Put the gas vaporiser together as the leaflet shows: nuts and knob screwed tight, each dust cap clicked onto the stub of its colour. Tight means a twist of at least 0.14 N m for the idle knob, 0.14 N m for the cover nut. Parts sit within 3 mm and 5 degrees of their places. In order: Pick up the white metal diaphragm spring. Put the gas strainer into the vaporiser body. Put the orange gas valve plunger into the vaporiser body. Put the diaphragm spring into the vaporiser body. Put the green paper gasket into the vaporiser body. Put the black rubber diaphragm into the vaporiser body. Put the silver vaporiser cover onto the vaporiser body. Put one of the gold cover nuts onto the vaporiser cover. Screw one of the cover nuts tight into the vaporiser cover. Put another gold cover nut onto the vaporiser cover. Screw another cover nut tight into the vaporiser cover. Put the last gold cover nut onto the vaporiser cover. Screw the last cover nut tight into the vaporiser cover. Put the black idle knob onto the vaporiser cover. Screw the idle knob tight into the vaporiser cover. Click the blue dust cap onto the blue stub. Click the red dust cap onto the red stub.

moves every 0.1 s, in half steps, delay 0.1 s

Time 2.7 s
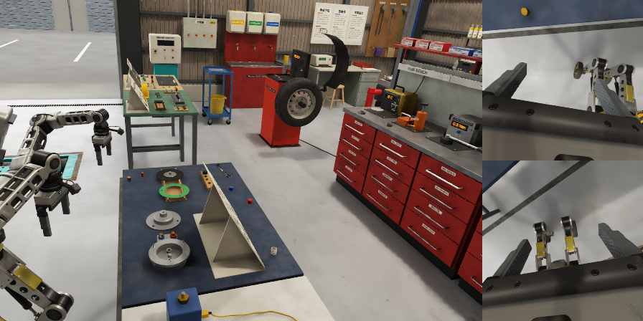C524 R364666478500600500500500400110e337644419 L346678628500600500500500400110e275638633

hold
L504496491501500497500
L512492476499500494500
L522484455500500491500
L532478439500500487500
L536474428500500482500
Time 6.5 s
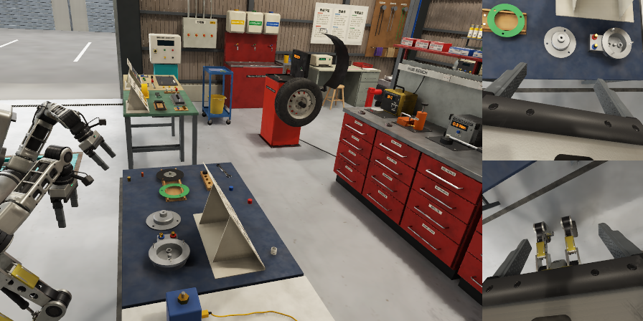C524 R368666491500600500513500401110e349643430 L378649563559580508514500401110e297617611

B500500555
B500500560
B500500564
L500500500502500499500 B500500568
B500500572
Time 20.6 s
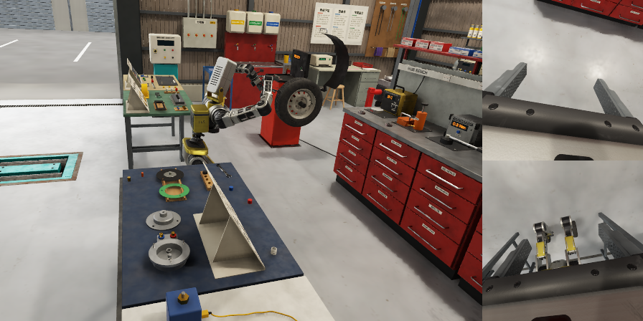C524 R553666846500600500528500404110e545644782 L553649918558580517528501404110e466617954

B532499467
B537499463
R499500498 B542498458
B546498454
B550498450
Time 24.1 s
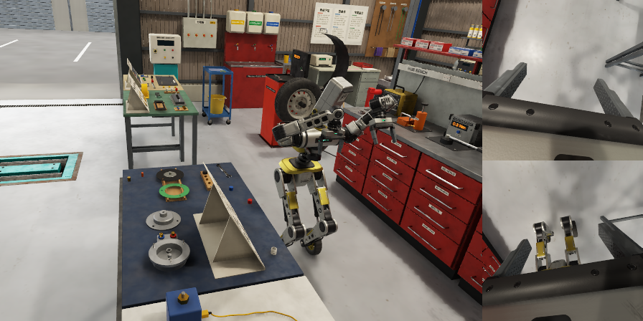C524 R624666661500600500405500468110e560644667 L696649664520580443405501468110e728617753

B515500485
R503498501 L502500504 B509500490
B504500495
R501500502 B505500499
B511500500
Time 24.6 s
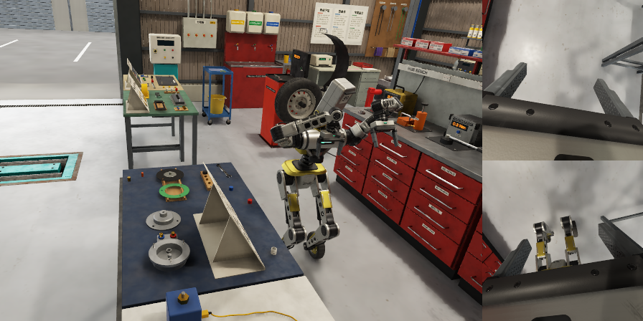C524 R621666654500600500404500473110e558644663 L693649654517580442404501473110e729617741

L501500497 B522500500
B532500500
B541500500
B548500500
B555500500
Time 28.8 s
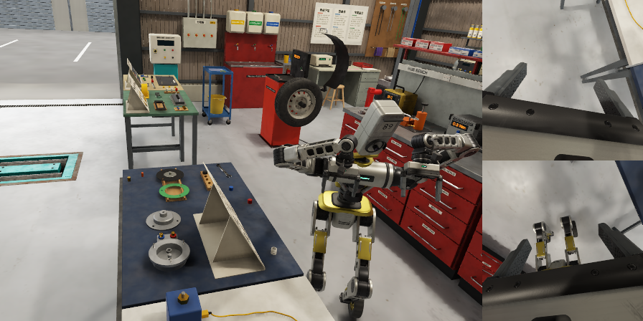C524 R605666554500600500402500519110e552644591 L669649521489580441402501519110e740617583

B519498417
L498500501 B520498416
B520498415
B520499415
B520499415
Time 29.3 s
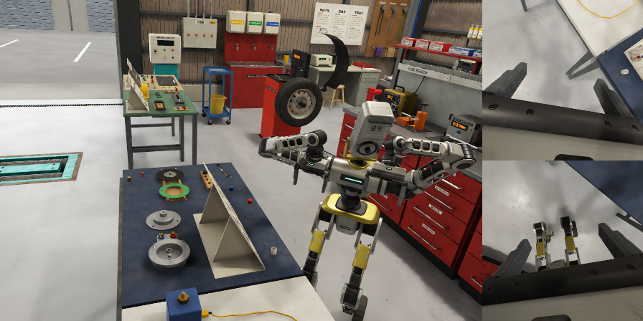C524 R577666565500600500412500548110e538644616 L628649513472580447412501548110e715617550

B519499415
B519498417
B519498419
B519498421
B518499424
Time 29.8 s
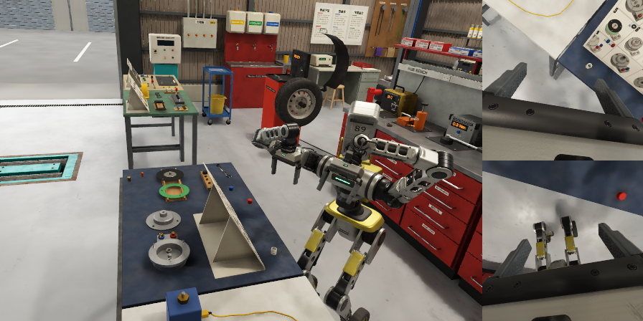C524 R554666583500600500432500573110e533644644 L587649519456580458432501573110e680617527

B517499428
B516499432
B515499436
B513499440
L502500499 B512500446
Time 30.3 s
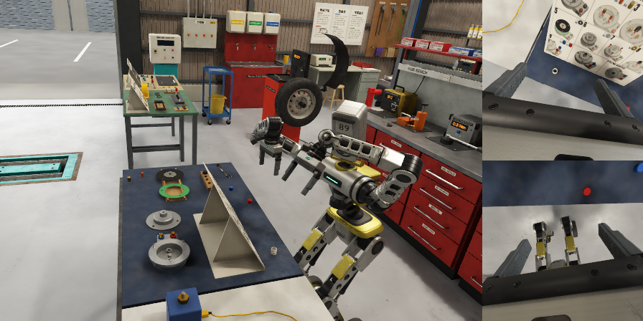C524 R540666604500600500453500588110e535644668 L554649533447580471453501588110e646617516

R500500500 B511500452
B510500458
R499500498 B509499463
B507500470
L502500499 B506500476
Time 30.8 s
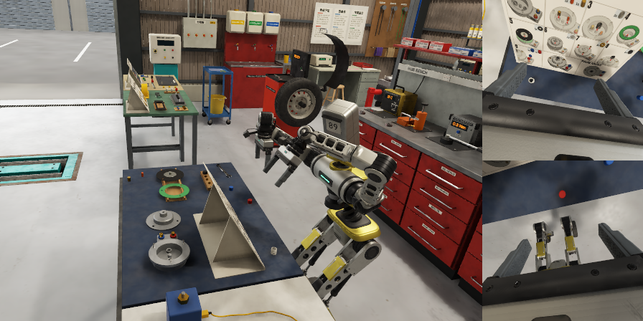C524 R534666619500600500470500595110e541644683 L535649547443580481469501595110e624617514

B504500483
L501500497 B502500490
hold
hold
R501500497
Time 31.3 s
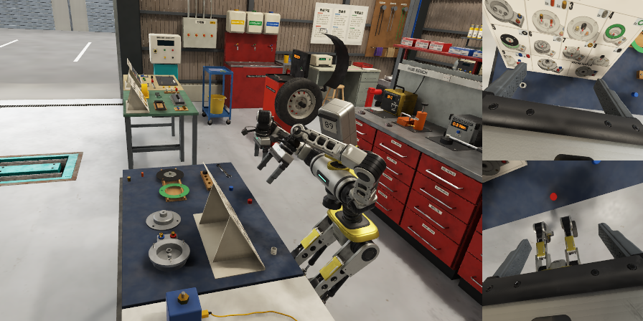C524 R532666624500600500475500597110e543644688 L530649552442580484475501597110e616617514

hold
R500500500
hold
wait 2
L509506496501500493500
L521512489504500485500e495514485
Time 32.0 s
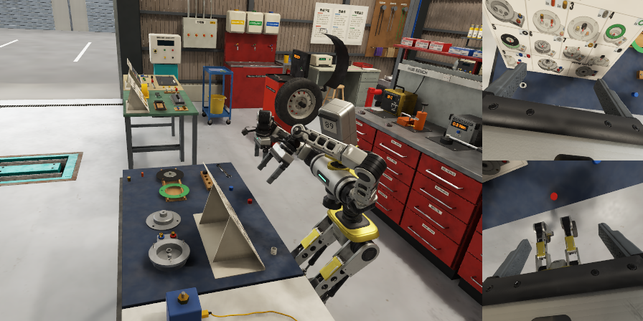C524 R532666624500600500475500597110e543644687 L530649552442580484475501597110e617617514

L536518482506500477500e492524475
L547524478509500469500e496522475
L551526477510500466500e503518479
L548528476508500467500e504516480
L549528473508500467500
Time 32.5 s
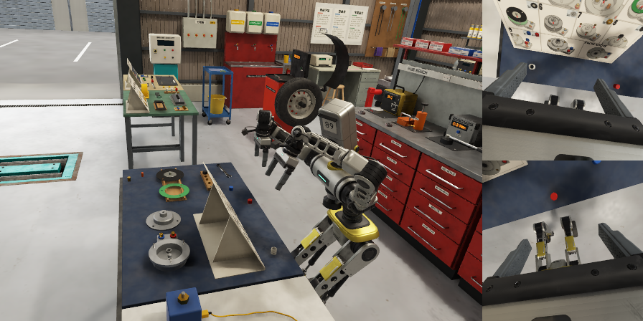C524 R532666624500600500475500597110e543644687 L540654547461592490475500597110e616622509

L552524474508500467500
L555522475510500466500
L554522478508500467500
L543520483506500472500
L530514489505500479500
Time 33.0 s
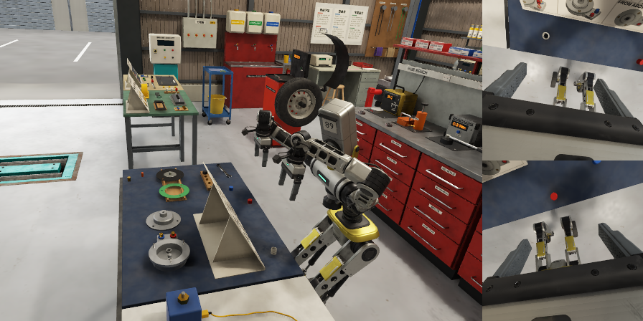C524 R532666624500600500475500597110e543644687 L554661540491600497475500597110e618626504

L515506495
hold
L500500500499500498500
hold
hold
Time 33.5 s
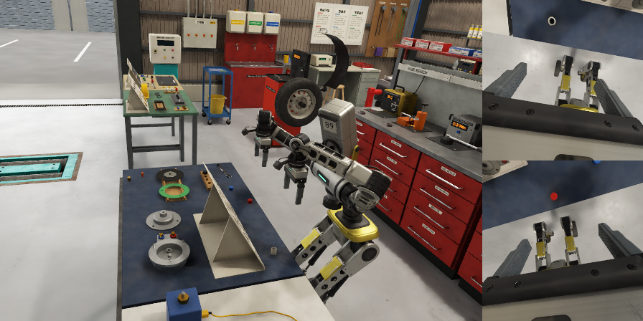C524 R532666624500600500475500597110e543644687 L558663539500600500476500597110e618627503

B500500501
B500500507
B500500519
B500500533
R501500497 L502500499 B500500545
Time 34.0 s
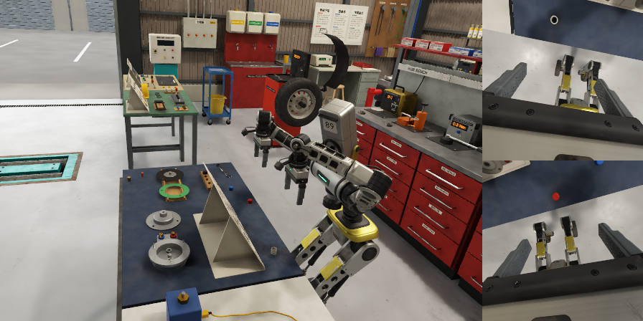C524 R532666622500600500472500596110e541644685 L560663537501600500473501596110e620627502

L502500499 B500500556
B500500564
B500500571
R499500498 L502500499 B500500575
B500500576
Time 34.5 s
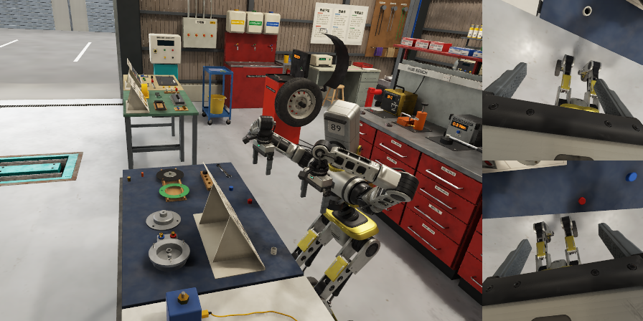C524 R533666600500600500453500588110e528644664 L578663523500600500453500588110e645627502

B500500574
B500500570
B500500564
B500500555
L498500501 B500500544
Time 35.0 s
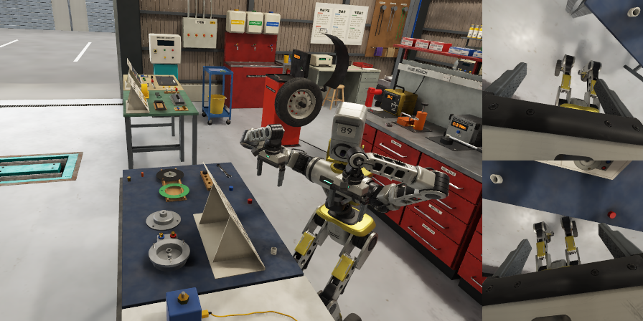C524 R540666573500600500431500572110e519644634 L605663512500600500431500573110e674627510

R499500503 B500500532
B500500519
hold
L497500499
hold
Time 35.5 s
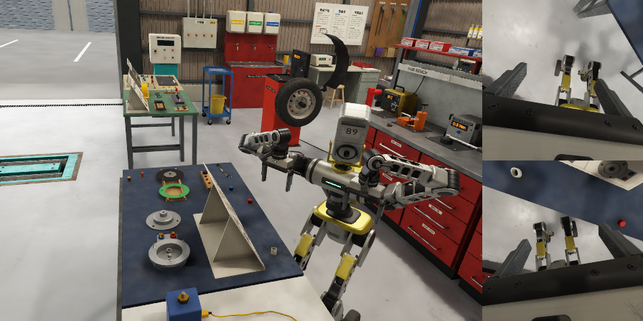C524 R545666564500600500424500564110e517644622 L616663510500600500424500565110e685627515

hold
hold
R500512487500500500460e503496496
R499526471500500500460e507490492
R499540453500500500460e513486485
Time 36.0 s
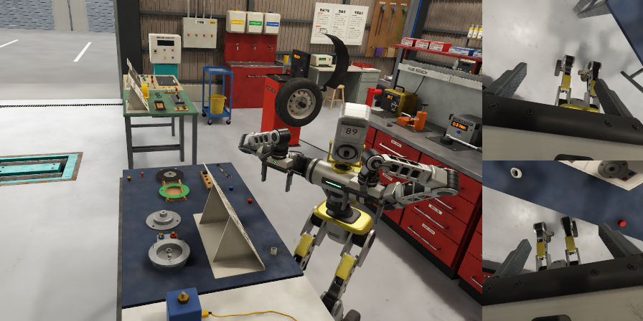C524 R545667563500600500424500565098e517643622 L615663510501600500424501565110e684627514

R500548442500500500481e517484476
R502554436e517490467
R501554435e514504457
R501554435
R502552436
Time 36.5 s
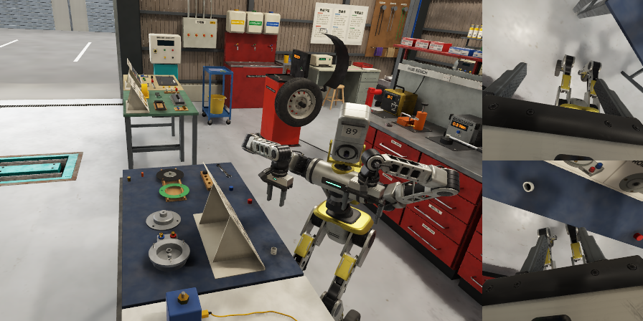C524 R545679548500600500424500565050e521641614 L615663510501600500424501565110e684627514

R500552437
R497552436
R496554435
R499554436
R501542448
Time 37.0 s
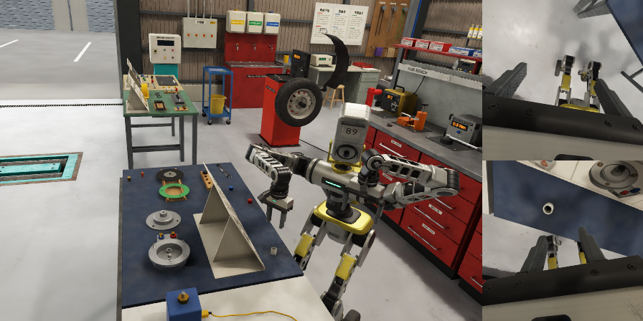C524 R545694531500600500424500565050e526648600 L615663510501600500424501565110e684627514

R500528464
R499514480
hold
hold
hold
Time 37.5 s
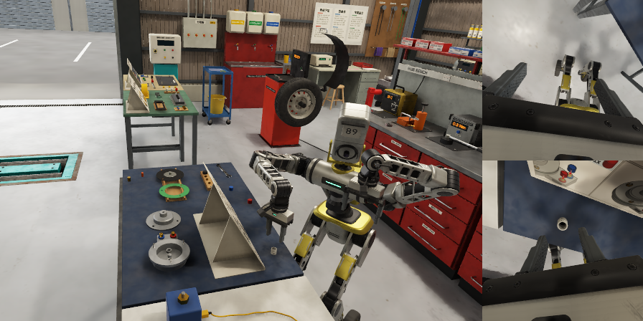C524 R545701522500600500424500565050e530652593 L615663510501600500424501565110e684627514

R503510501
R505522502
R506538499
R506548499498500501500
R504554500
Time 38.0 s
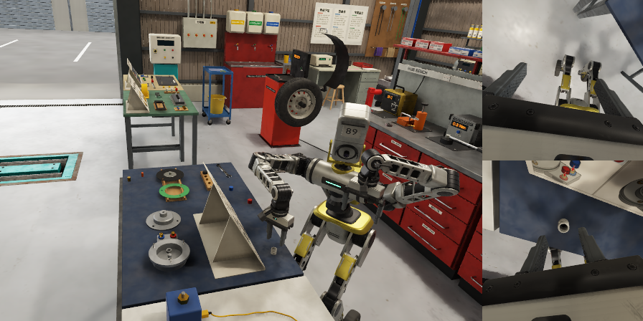C524 R546706522500600500424500565050e529654593 L615663510501600500424500565110e684627514

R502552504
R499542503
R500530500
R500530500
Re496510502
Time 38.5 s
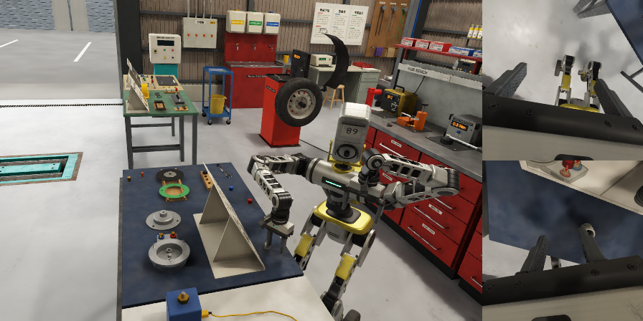C524 R546714523499600499424500565050e528658593 L616662510500600500424500565110e684627514

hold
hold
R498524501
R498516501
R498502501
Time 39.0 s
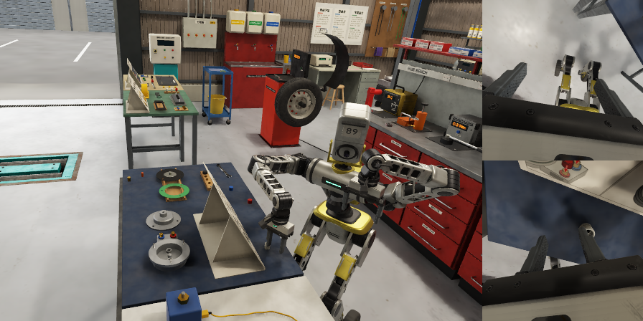C524 R546714523498600500424499565050e528658592 L615663510500600500424500565110e684627514

R500490500
R502482499
R503480501
R501488502
R500496500
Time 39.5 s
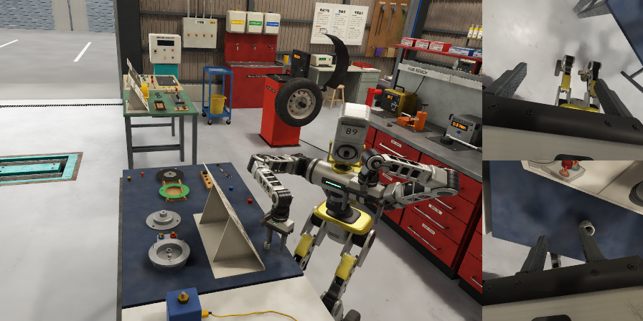C524 R546711523500600499424500565050e528657593 L615663510501600500424500565110e684627514

hold
hold
R493502508
R485502519
R476504528502500499500
R471506532
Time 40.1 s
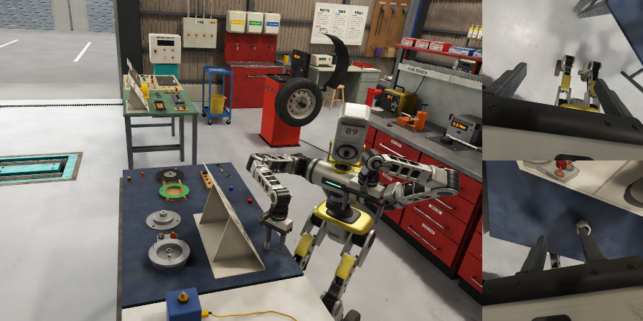C524 R545711525500600499424500565050e526657595 L615663510501600500424500565110e684627514

R474506529
R481504521
R492502511
hold
hold
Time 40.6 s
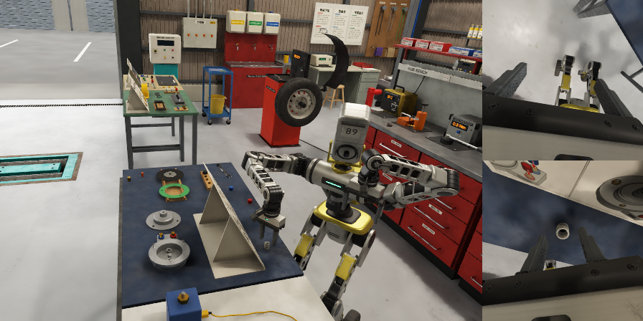C524 R539712531500600500424500565050e522657601 L615663510501600500424500565110e684627514

hold
R502504499
R501510497
R499512498
R500512500e500500500
R500512500e500500500
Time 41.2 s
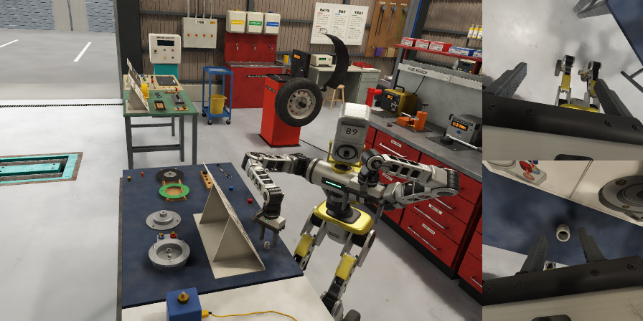C524 R539714531500600500424500565050e522658601 L615663510501600500424500565110e684627514

R502512499
R502512499
R501512502
R499510503
hold
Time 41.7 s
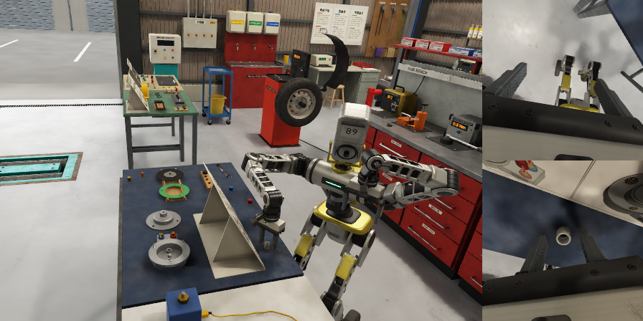C524 R540717531500600500424500564050e521659601 L615663510501600500424500565110e684627514

hold
hold
R500500500500500500497
hold
hold
R500500500500500500497
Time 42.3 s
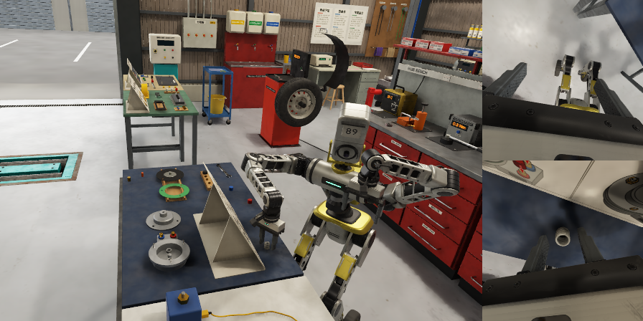C524 R539717531500600500424500564047e521659601 L615663510501600500424500565110e684627514

hold
R500500500500500500497
hold
R500500500500500500497
hold
